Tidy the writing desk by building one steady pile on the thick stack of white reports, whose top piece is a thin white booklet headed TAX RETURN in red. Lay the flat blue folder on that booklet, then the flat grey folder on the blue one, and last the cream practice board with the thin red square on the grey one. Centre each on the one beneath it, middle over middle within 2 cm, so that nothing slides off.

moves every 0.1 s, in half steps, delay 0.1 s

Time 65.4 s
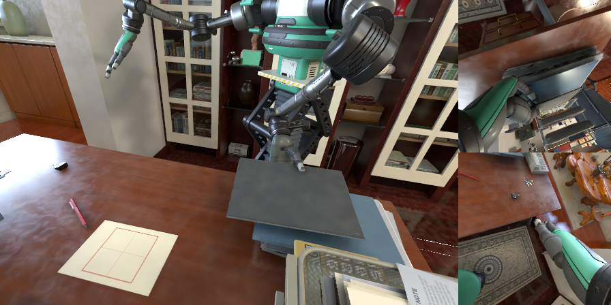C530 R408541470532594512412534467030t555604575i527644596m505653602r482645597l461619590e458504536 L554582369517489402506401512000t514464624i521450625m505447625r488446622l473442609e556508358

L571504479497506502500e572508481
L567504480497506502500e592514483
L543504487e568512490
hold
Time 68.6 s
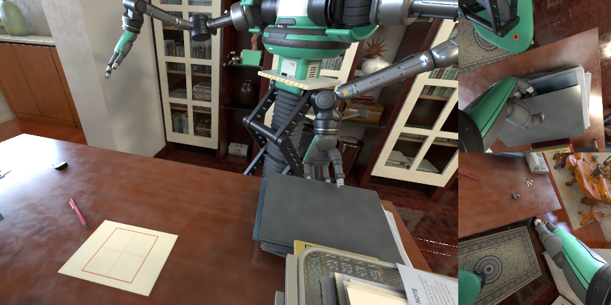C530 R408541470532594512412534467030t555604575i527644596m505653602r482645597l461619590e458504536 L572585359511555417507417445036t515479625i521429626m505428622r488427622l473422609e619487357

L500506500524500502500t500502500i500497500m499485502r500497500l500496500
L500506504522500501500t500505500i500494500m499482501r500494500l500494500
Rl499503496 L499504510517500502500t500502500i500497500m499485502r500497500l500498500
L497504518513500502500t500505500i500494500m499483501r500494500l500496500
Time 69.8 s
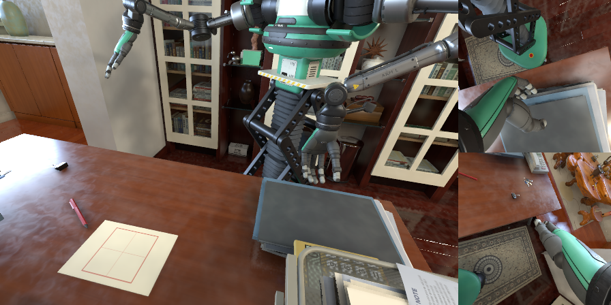C530 R408541470532594512412534467030t555604575i527644596m505653602r482645597l461621588e458504536 L571584368509574433510433427065t515492625i521415626m504409626r487414622l473412609e624483360

hold
hold
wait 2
L474480487t500504500i500495500m500496500r500496500l500498500
L446456476i500496500m500497500r500497500l500497499
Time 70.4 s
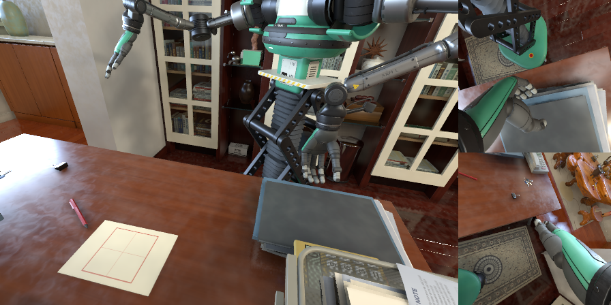C530 R408541470532594512412534467030t555604575i527644596m505653602r482645597l461621588e458504536 L571584368509574433510433427063t515492625i521415626m504414625r487414622l473412609e624483360

L434450469498496501500t500508500i500492500m500492500r500492500l500493498
L432456466495488503500t500503500i500497500m500497500r500497500l500497499
L424462456485476506500t500507500i500493500m500493500r500493500l500494498
L416470447475464512500t501504500i500497500m500497500r500497500l500497499
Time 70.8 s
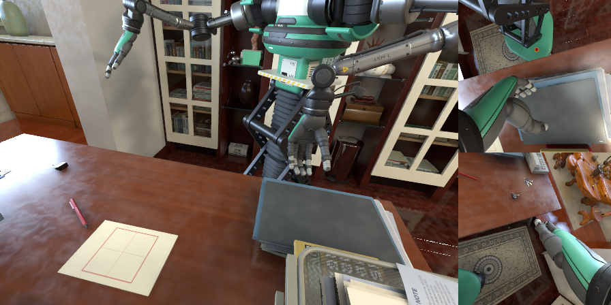C530 R408541470532594512412534467030t555604575i527644596m505653602r482645597l460621588e458504536 L556572362512572432516431429076t514498625i521408626m504408625r487407622l473406607e619484357

Rl500499501 L411480446473454518500t501508500i500492500m500492500r500492500l499494497
Rl500502497 L405486449474452522500t500510498i500493499m500489500r500489500l499493496
L400492452477450527500i500493499l499493496
L399494454479450531500i500496499
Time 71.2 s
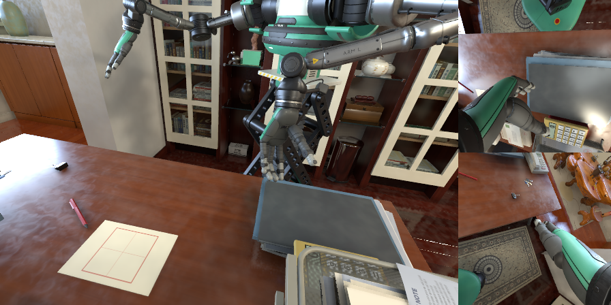C530 R408541470532594513412534467030t555604575i527644596m505653602r482645597l461620589e458504536 L537567350527561426546424455096t515509624i521399626m504397625r487396622l473401605e604488351

L399490457481450534500
L397484463484450537500i500497499
Rl499502497 L398480467488450539500
L400478471491450540500e464496498
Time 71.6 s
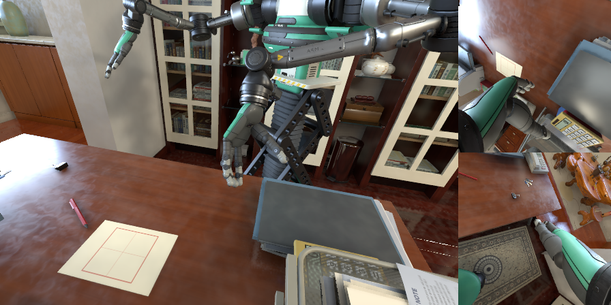C530 R408541470532594513412534467030t555604575i527644596m505653602r482645597l461621588e458504536 L516563343540561431576436488096t515512623i521394624m504394625r487393622l472399604e587492348

L401478477494450541500e467494499
L403478480496450541500e470498501
L407478483499450542500e471498503
L409480483502450543500
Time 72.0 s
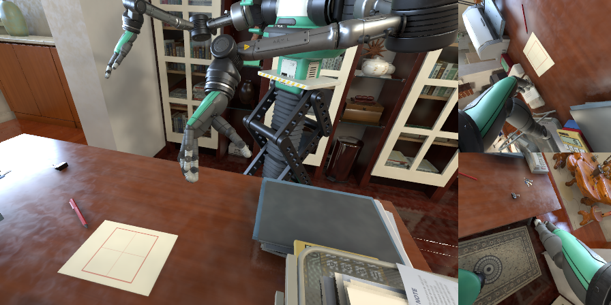C530 R408541470532594512412534467030t555604575i527644596m505653602r482645597l461620588e458504536 L496558339544571446590462523096t515512623i521394624m504394625r487393622l472399604e572494349

L411482487505450541500
L411482490507450540500
L413486493510450541500
L415490494511450540500
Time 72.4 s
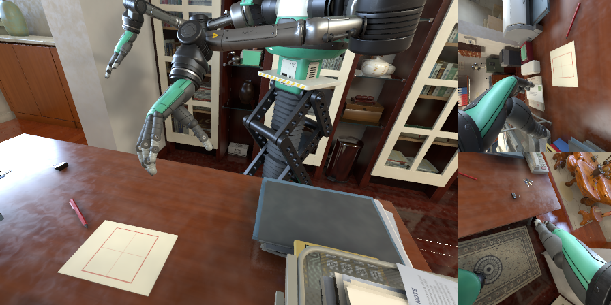C530 R408541470532594512412534467030t555604575i527644596m505653602r482645597l461620588e458504536 L477554338537586465582487556096t515512623i521394624m504394625r487393622l472399604e559496353

L419492496512448537500
L418494499514448536500
L419498501516448535500e471496514
L422502497516444532500e469494518
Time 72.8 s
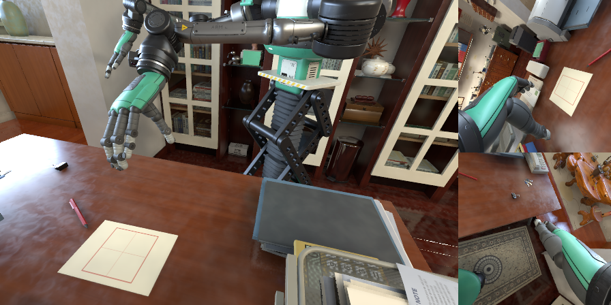C530 R408541470532594513412534467030t555604575i527644596m505653602r482645597l461620588e458504536 L460552339521597487556499583096t515512623i521394624m504394625r487393622l472399604e546499360

L427508489517440529500e467496524
L440514480517440525500
L463514473511460515500
L490514467504480502500
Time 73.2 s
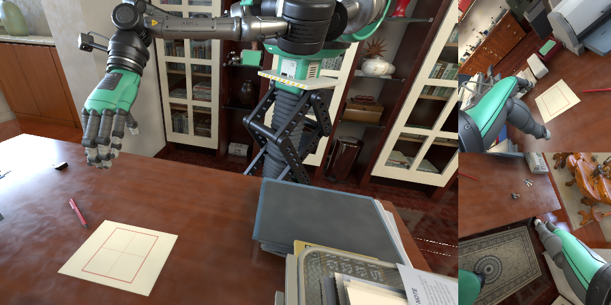C530 R408541470532594512412534467030t555604575i527644596m505653602r482645597l461621588e458504536 L445551343502600504521495598096t515512623i521394624m504394625r487393622l472399604e531499371

hold
L505516460
hold
hold
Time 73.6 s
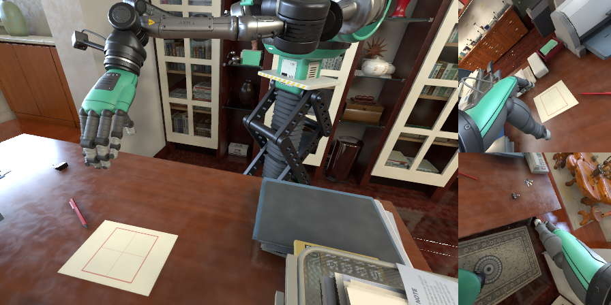C530 R408541470532594512412534467030t555604575i527644596m505653602r482645597l460621588e458504536 L445551342501600505519495598096t515512623i521394624m504394625r487393622l472399604e529499373

R492504498 L500514468
hold
hold
L499512466
hold
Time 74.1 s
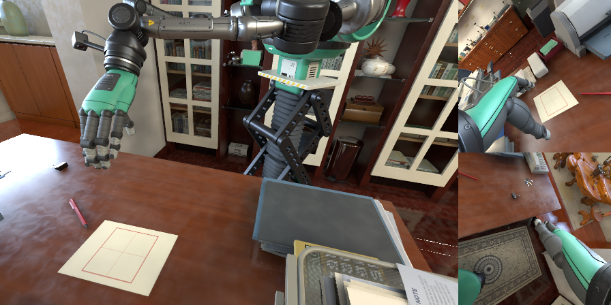C530 R408541470532594512412534467030t555604575i527644596m505653602r482645597l460621588e458504536 L445552342501600505519495598096t515512623i521394624m504394625r487393622l472398604e529499373

hold
hold
Rl500499500
R494508497e511500540 L501520467
R494518497l500502497e512516537 L501532469e540530461
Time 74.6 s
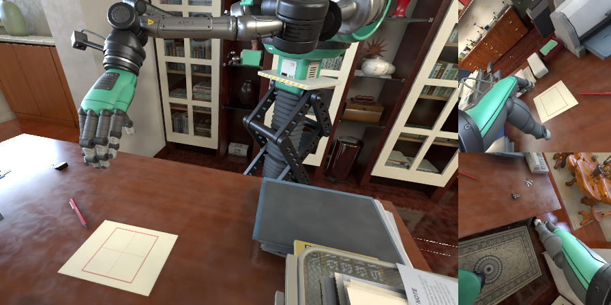C530 R408541470532594512412534467030t555604575i527644596m505653602r482645597l461620588e458504536 L445551343501600505519495598096t515512623i521394624m504394625r487393622l472398604e529498373

R492532498l499504495e511534535 L500546472502492496500e539554463
R491542496e508544534 L497554471e538566462
R491552496e508550534 L497564474501494497500e536576463
R492558498501500497500e509552536 L497570479e535578465
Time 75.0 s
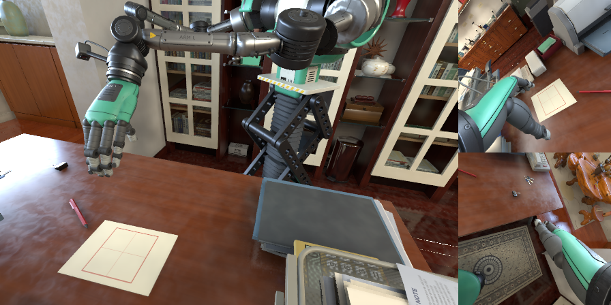C530 R408547470532594512412534467030t555604575i527644596m505653602r482645597l461620589e458512535 L445557343501600505519495598096t515512623i521394624m504394625r487393622l472398604e529508373

R494550497e508546537 L494560482501496497500e535572465
R494546497e508544537 L495556487e535572465
R493546500e506544538 L496552489502498499500e534570466
R495544499e506540538 L492548491e534566466
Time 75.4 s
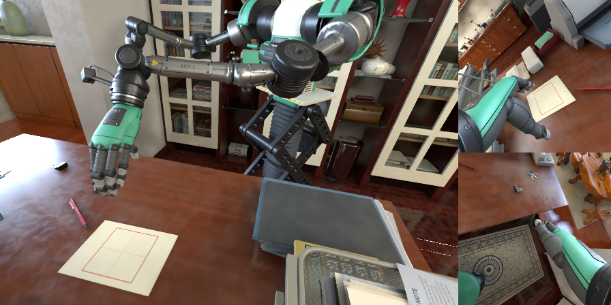C530 R408558470533594513412535467030t555604575i527644596m505653602r482645597l460620589e458525535 L445569343502600505519495598096t515512623i521394624m504394625r487393622l472398603e529522372

R494540497e506538538 L492546493502500499500e530566469
R494540497e505538536 L491546496e530568471
R494540497e505540536 L493544495e528568472
R494542497e504540535 L491542496500500500500e528568472
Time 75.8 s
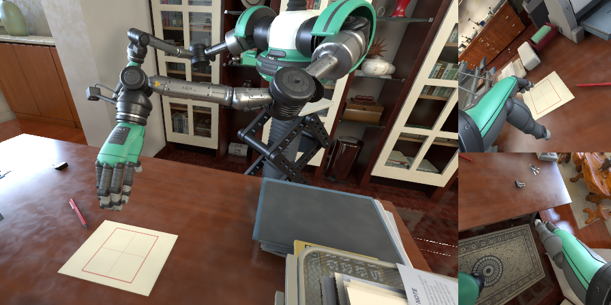C530 R408567470532594513412535467030t555604575i527644596m505653602r482645597l460620588e457536535 L445578343502600506519494598096t515512623i521394624m504394625r487393622l472398603e530535370

R495542499e504540535 L491542496e526570473
R495544499e504542535 L492546498e524574477
R494544497e504544535 L494546497e523576480
R494542497e503544533 L494542497e522576482
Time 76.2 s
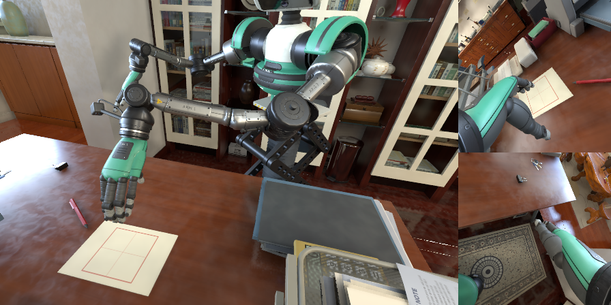C530 R408576470532594513412535467030t555604575i527644596m505653602r482645597l460621588e456547536 L445587343502600506519494598096t515512623i521394624m504394625r487393622l472397603e530549368

R495534499e502542531 L494536497e519574484
R495526499e501538530 L492526498500500500500e515572486
R495514499498502501500e504524530 L492514498e514554492
R495504499e508504530 L494504497e519530496
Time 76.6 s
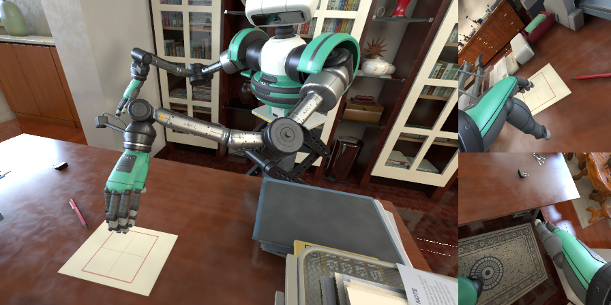C530 R408583470532594513412535467030t555604575i527644596m505653602r482645597l460621588e454558536 L445594343502600505519494598096t515512623i521394624m504394625r487393622l472397603e529563368

Re512492528
L495506499500500500500
hold
R494506497
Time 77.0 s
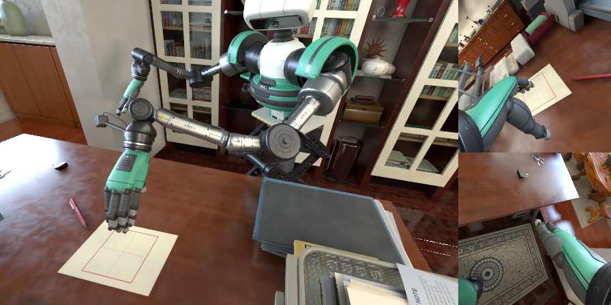C530 R409582470532594512412534467030t555604575i527644596m505653602r482645597l460621588e454560536 L445593343501600505519495598096t515512623i521394624m504394625r487393622l472397603e529566369

Lt503498501i500499499
Lt528482503i501494497m500494499r500498499
Lt554452493i503477487m500480496r499489496l498496497
Lt556424473i504466478m501463486r498481492l495493495
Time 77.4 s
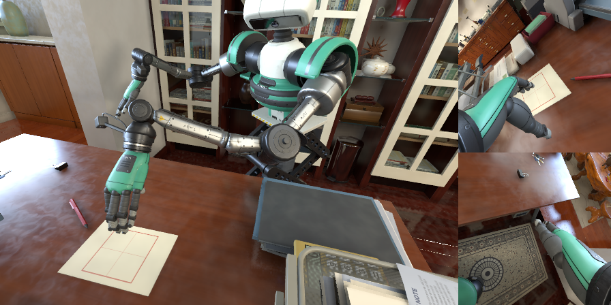C530 R408583470532594512412534467030t555604575i527644596m505653602r482645597l460621588e454560536 L445593343501600505519495598096t522508624i521395624m504393625r487393622l472397603e528566369

Lt525411455i505467474m501467484r496468480l491485489
Rl500499500 Lt491429459i503478480m501475482r497478485l490482483
Li502491491m500489490r498487490l493486486
Rl500502497 Li501496495m500493493r499493492l496493492
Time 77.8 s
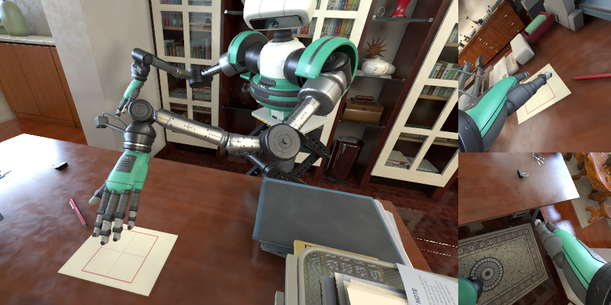C530 R408583470532594512412534467030t555604575i527644596m505653602r482645597l460620588e454560536 L445593343501600505519495598042t575413583i526360602m504353609r484362605l464385594e528566369

Lt490494498i500498497r499495494l498496495
Lt494497499i500498497l499497497e524504481
R494504497 L494504497t496498499i500498497e528488465
Rl499503496 Lt499499499l499498497e531472454
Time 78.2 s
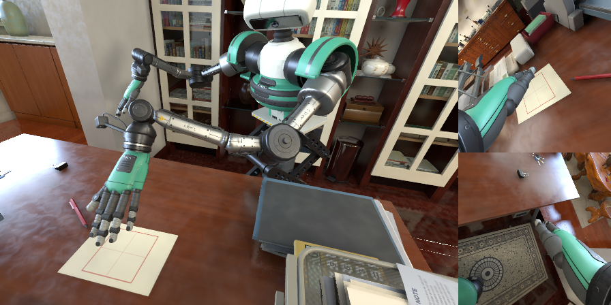C530 R408583470532594512412534467030t555604575i527644596m505653602r482645597l461620589e454560536 L445593343501600505519495598030t557397575i526358599m504347602r483356598l461379588e529565368

Ll499498497e532462451
L493506500l500499499e532458451
Le530454452
Le529450455
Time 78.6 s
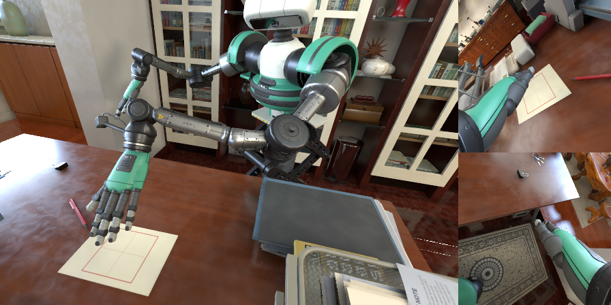C530 R408583470532594512412534467030t555604575i527644596m505653602r482645597l461621588e454560535 L445593343501600505519495598029t556396574i526358600m504347602r483355597l460376584e530557361

Le527446459
Le527444463
Le527442466
L492502498e523438468
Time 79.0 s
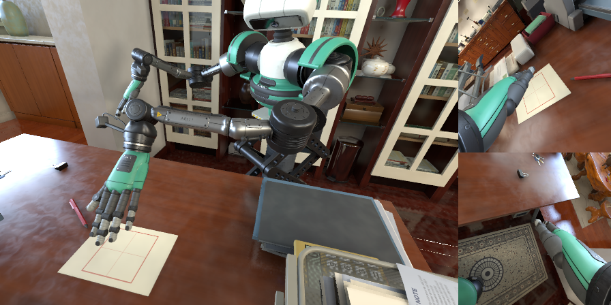C530 R408583470532594512412534467030t555604575i527644596m505653602r482645597l461621588e454560535 L445594343501600505519495598029t556396574i526358600m504346602r483355597l460377585e530547356

Le521436472
Le521434476
Le523440480
L495504499
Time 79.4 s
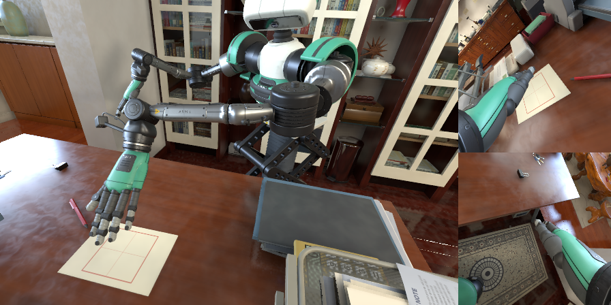C530 R408583470532594512412534467030t555604575i527644596m505653602r482645597l461621588e454560535 L445593343501600505519495598029t556396574i526358600m504346602r483355597l460377585e529535354

hold
hold
L491510492
L479538475
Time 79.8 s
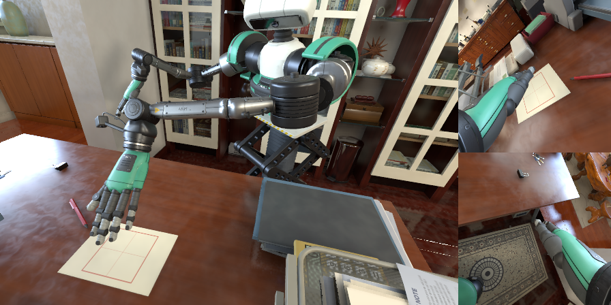C530 R408583470532594513412534467030t555604575i527644596m505653602r482645597l460621588e454560535 L445593343501600505519495598029t556396574i526358600m504346602r483355597l460377585e529533354

L465568460
L466576457498502501500
L475568461494502501500
Rl500499501 L483556466492500502500e515502489
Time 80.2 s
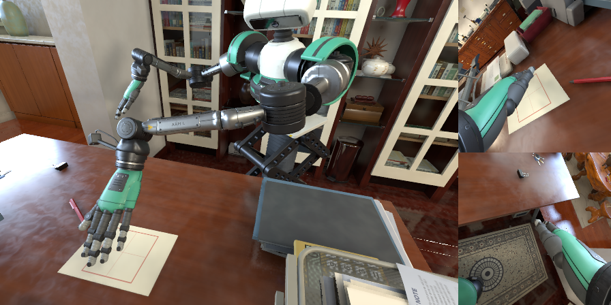C530 R408583470532594513412534467030t555604575i527644596m505653602r482645597l460621588e454560535 L441604337502600505520495598029t556396574i526358600m504346602r483355597l460377585e524539359

Rl500502497 L485550470490498503500e515498486
L487544466489498502500
L490542462489498502500
L492544466492496502500i500499498m500501501
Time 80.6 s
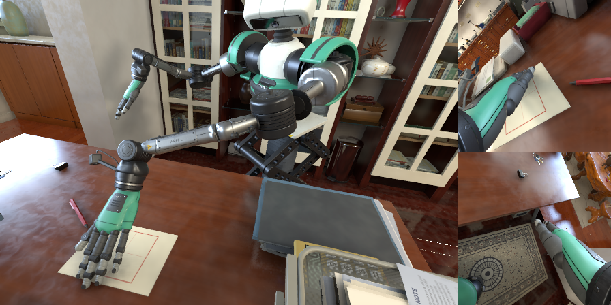C530 R408583470532594512412534467030t555604575i527644596m505653602r482645597l461620589e454560535 L439614331500600499520501598029t556396574i526358599m504346601r483355597l460377585e521544363

L493552476i500498497
L496542505510498497500r500501501
L502528531522500494500i500501500r500501502
L513512557535502493500i500504503m499507509r499502502
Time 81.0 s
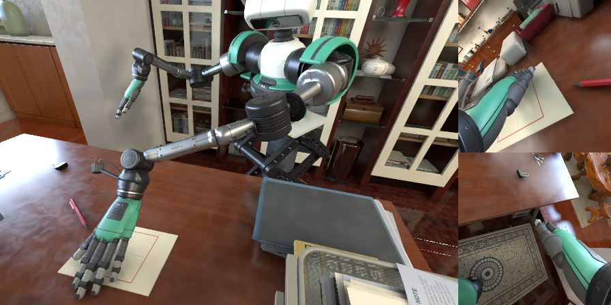C530 R409582471532594512412534467030t555604575i527644596m505653602r482645597l461621588e454560536 L439618329498600492519508598033t556396574i527354594m505341595r483352594l460377585e520547365

R494502497 L525500571543502491500i500504504m499510513r499503504e567462433
R495502499 L534496575548502491500i500505504r499506508e568464437
L539496575550500490500i499505505m499512515r500507509
L539500575543500491500i499505504m498513516r500508510
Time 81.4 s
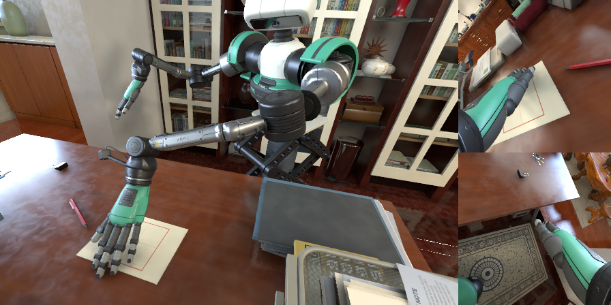C530 R409583470532594512412534467030t555604575i527644596m505653602r482645597l461621588e454560535 L445613342501599511520489597035t556396574i528353592m505338591r482350591l460377585e527542357

L540508576536500491500i499503502m498514518r500507508
L542516580530498492500i499504502m497516520r500508509
R494502497 L543522582i499504503m497518521r499508510
L546524582i499503504e548492472
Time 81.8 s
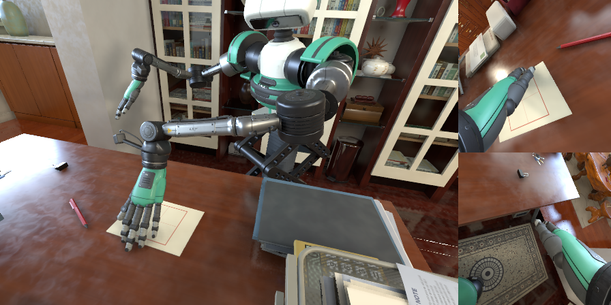C530 R408583470532594512412534467030t555604575i527644596m505653602r482645597l461621588e454560535 L453609357504597526519474595034t556396574i527356594m506338590r483352593l460377585e534540352

L547526584i500501503m497519522r499509510e544492477
L545528585i500501504m497521523r500511511e540498481
L545528585i500499500m497523524e537502483
L547528584i500501502m497523524r499509509e532506484
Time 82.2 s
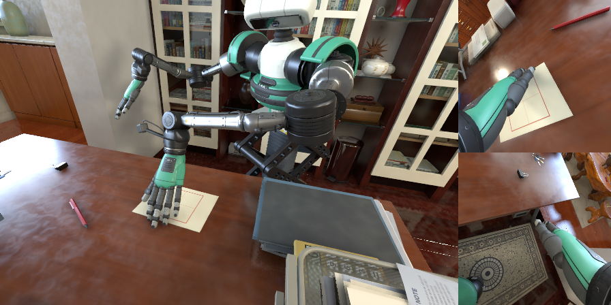C530 R409582470532594512412534467030t555604575i527644596m505653602r482645597l461621588e454559536 L462609373504597525519474595032t556396574i527357596m505340593r483354596l460377585e538539350

Rl500499501 L548528586i500502503m497524524e527508487
Rl499502497 L548528586m497526525e524510490
L548528586m497527525e519510493
L548528586m496525524
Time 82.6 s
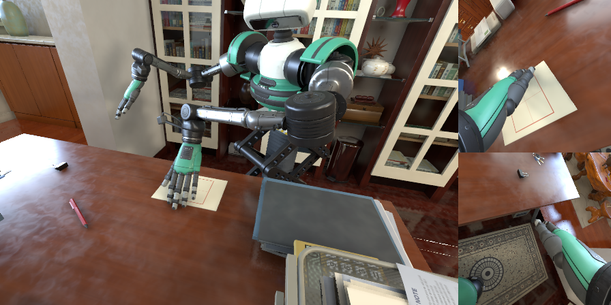C530 R409583470532594512412534467030t555604575i527644596m505653602r482645597l461620589e454560535 L471609389504597525519475595032t556396574i527357597m505341595r482355598l460377585e537540350

L549530587m496526524
L547530588m496527524
L546528582m497530526r499506506
L532528555i499501501m497531527
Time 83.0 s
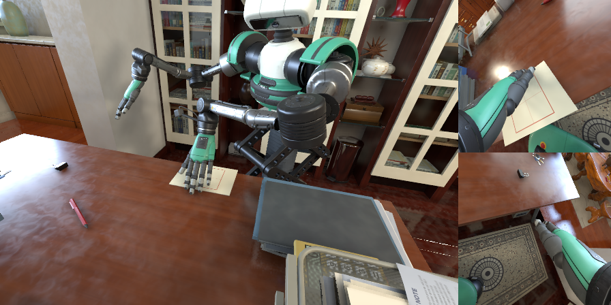C530 R409583470532594512412534467030t555604575i527644596m505653602r482645597l460621588e454560535 L480609405504597524519476595031t556396574i527357598m504342596r482356598l460377585e534543353

Lm497531527
Li499501500m497532527
L507528512m497531526r499505505
L505526509
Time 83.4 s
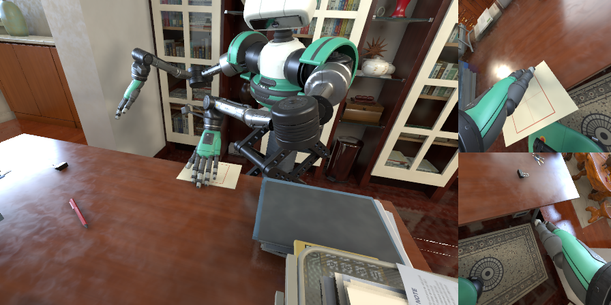C530 R409583470532594512412534467030t555604575i527644596m505653602r482645597l460621588e454560535 L483608411505597524519476595031t556396574i526358598m505342596r482356599l460377585e532544354

L503516494i500499500e535492477
L500498479i500499500m497533527r500504504
L501468481i501499499m497529524
L501444490m497526519r501497497
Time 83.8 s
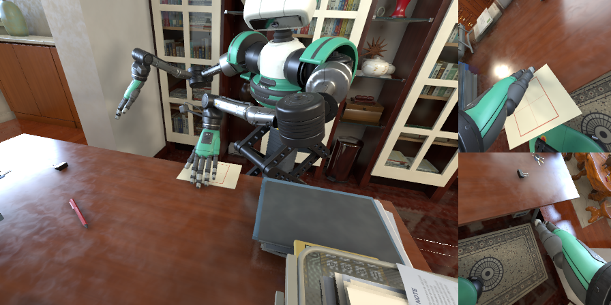C530 R408583470532594512412534467030t555604575i527644596m505653602r482645597l460621588e454560536 L483605408506596526519473594026t556396574i526357598m504353608r482361603l460377585e534542352

L500458496m498513508r501495495
R495504499l500499501 L498484497m501485490
Rl500502497 Lm502475482r500497497
Lm503477482
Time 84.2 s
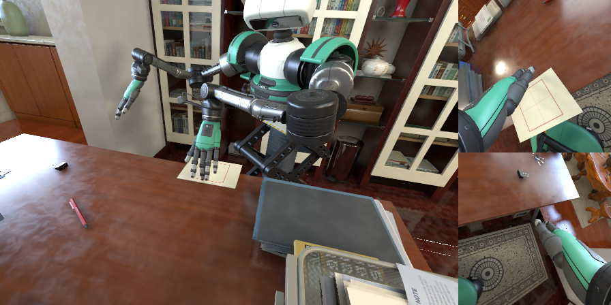C530 R408583470532594512412534467030t555604575i527644596m505653602r482645597l461620589e454560535 L484598407506594533518467593021t556396574i527357597m502364617r483356598l460377585e538539350

R494502497 Lm502488489
R495494499e513484530 L496494500e509496499
R496480498498500501500e516474528 L497480499e516498504
R496466498e520460526 L497468499m500498498e521490509
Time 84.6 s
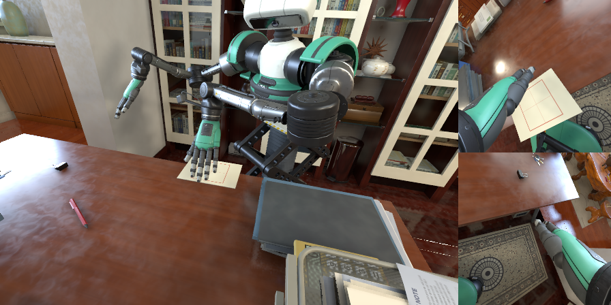C530 R408581470532594512412534467030t555604575i527644596m505653602r482645597l461621588e454559535 L483596407506594534518466592029t556396574i527357597m504346602r482355597l460377585e538540350

R496458498e519452521 L498460501e521484513
R496450498e518448519 L498450501498500501500e521478513
R495454499500500500500e518450522 L497454499e520474511
R494462497e519454524 L495462499e519472510
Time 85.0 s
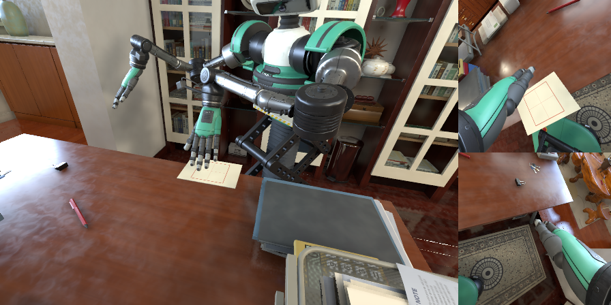C530 R409570470531594512412533467030t555604575i527644596m505653602r482645597l461621588e456551534 L484585408506594533518467592030t556396574i527357597m504346601r482355597l460377585e542537353

R494466497e519456524 L496468500e519472510
R494466497e519454524 L497466499e519470510
R494462497e517454525 L497462499e519470510
R495462496e517456525 L496464500e519472510
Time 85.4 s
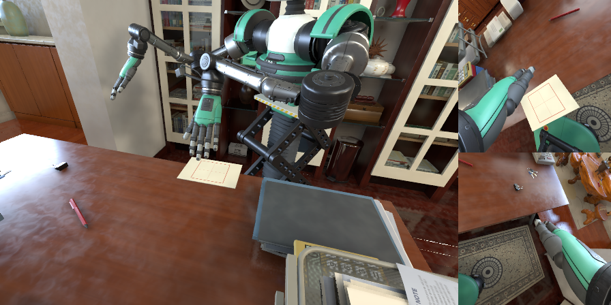C530 R408561470531594512412533467030t555604575i527644596m505653602r482645597l461621588e457541532 L484576407506594533518467593030t556396574i527357597m504346601r482355597l460377585e545531356

R495466496e518458527 L496468500e519472510
R494468497e518458527 L496468498502500499500e519472510
R492468498e518458527 L497466499e519476510
R494466497e517460525 L496466500e519482512
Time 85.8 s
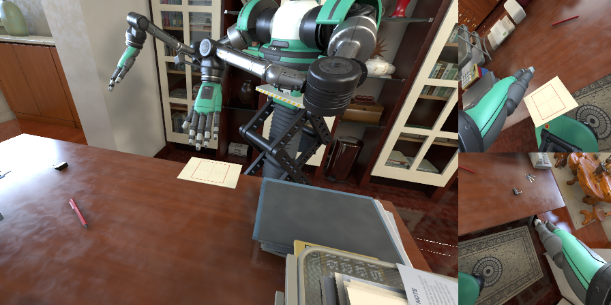C530 R408552470531594512412533467030t555604575i527644596m505653602r482645597l461621588e459532531 L484567407506594534518466592030t556396574i527357597m504346601r482355597l460377585e547525359

R494472497499500498500e519464524 L496472500e520486514
R494482497e520470526 L496482500e521492516
Rl500499501e516486528 Le520506514
R493504495l499502497
